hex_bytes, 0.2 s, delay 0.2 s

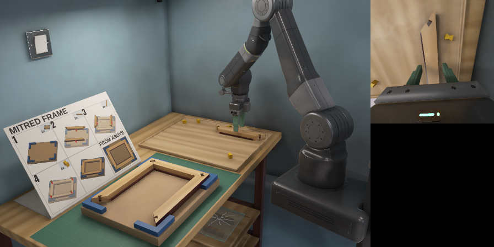R 216 600 1450, 0 100 0, 54 0 84, 52. Base. Camera 1470, -1 37 93, 100 3 0

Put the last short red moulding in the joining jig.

7FF80487C80080080086E800800800
